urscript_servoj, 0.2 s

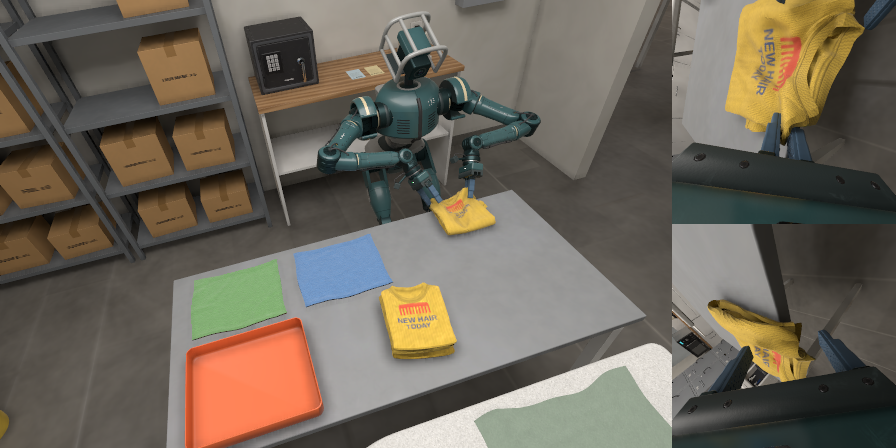R joints 90 45 -104 134 -146 62 7, 436 -63 827, 63 36 -69, -73 -1 -68, 92. L joints 70 47 -82 130 -145 68 -8, 458 80 826, 65 -33 -69, -73 -1 -68, 10. Torso joints 257. Base. Camera 1484 -670 1818, -72 14 -68, 27 96 -9
servoj([1.5664, 0.7768, -1.8147, 2.3303, -2.5429, 1.0772, 0.1176]) # right
rq_move(42) # right
servoj([1.2222, 0.8194, -1.4362, 2.2755, -2.5262, 1.1895, -0.1363]) # left
rq_move(231) # left
set_torso([0.257])
set_base([0.000, 0.000, 0.0000])

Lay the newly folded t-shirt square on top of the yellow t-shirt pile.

rq_move(245) # left
